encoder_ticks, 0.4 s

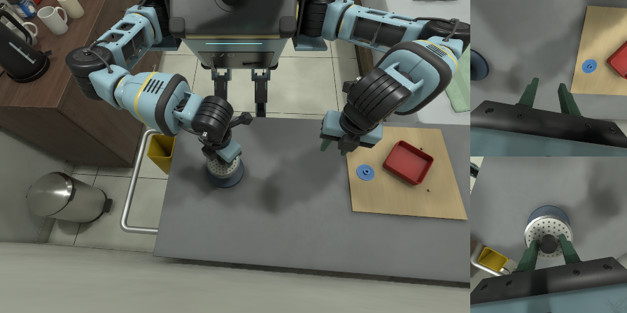R joints 139 14 -96 87 106 -89 112, 514 -18 106, 0 0 -100, 63 78 0, 42. L joints 142 50 -89 100 -74 104 -140, 506 273 175, 0 0 -100, 21 98 0, 40. Torso joints 329. Base. Camera 763 59 709, -39 -6 -92, -5 100 -5
3626,2206,957,3043,3254,1036,3318,42,3667,2617,1033,3184,1202,3226,452,40,329,0,0,2048

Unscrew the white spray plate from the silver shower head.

3659,2201,905,3044,3291,1077,3847,36,3663,2619,1031,3186,1200,3222,452,40,332,0,0,2048
